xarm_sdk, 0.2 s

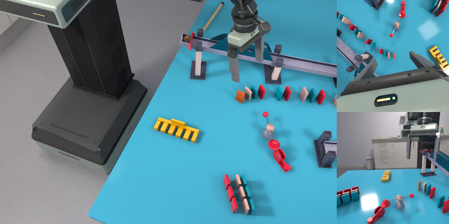R 63 840 180, 10 22 -97, 92 -40 0, 110. Camera 772 903 904, -52 -26 -81, -38 92 -5
arm.set_servo_cartesian([62.7, 839.9, 179.7, 180.0, -14.2, 66.7])
arm.set_gripper_position(850)

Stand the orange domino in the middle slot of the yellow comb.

arm.set_servo_cartesian([62.7, 840.0, 151.9, 180.0, -14.1, 66.7])
